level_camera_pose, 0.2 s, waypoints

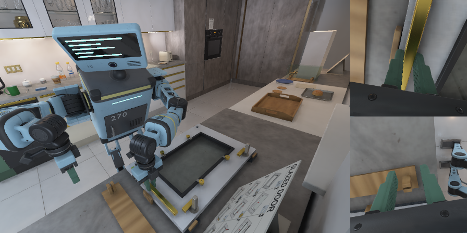R -394 444 402, 0 100 0, -71 0 70, 34. L -127 546 430, 0 100 0, 73 0 69, 15. Base. Camera 610, -2 47 88, 100 5 0
R402611350500600500429500570034 L468636357500600500573500569015 B500500500

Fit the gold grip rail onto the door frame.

R401611350 L468637357500600500573500569000
